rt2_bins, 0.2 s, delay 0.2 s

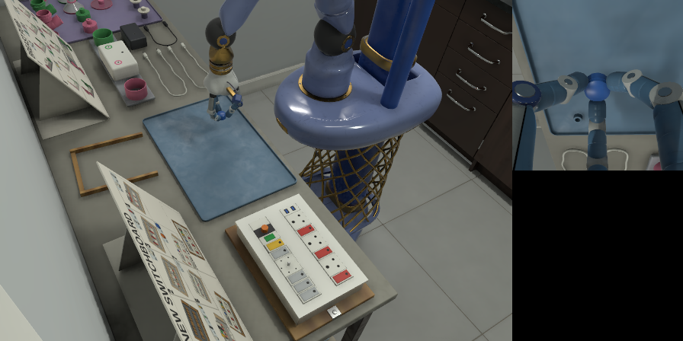R 381 -46 74, 0 0 -100, 87 -50 0, 20, tips 0 -19 146, 16 9 146, -15 8 146. Base. Camera 816 844 927, -36 -57 -74, -87 49 5

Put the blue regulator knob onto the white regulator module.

0 133 160 138 128 128 128 245 128 128 128 128 127 127 128 128 128 128 128 128
